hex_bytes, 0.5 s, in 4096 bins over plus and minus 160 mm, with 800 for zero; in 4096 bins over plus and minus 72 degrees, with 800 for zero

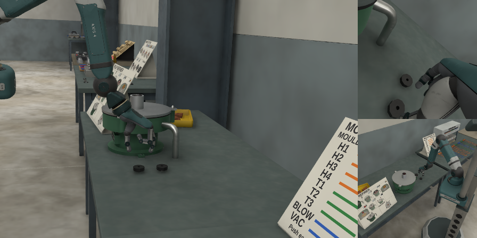R -109 403 1289, -1 100 0, 100 1 4, 36, tips 15 12 124, 15 82 126, 7 43 74. Base. Camera 482, 1 23 97, 100 -4 0

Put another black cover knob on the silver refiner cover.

7F67F68FE800800800A15800800800800800800800800800800800800
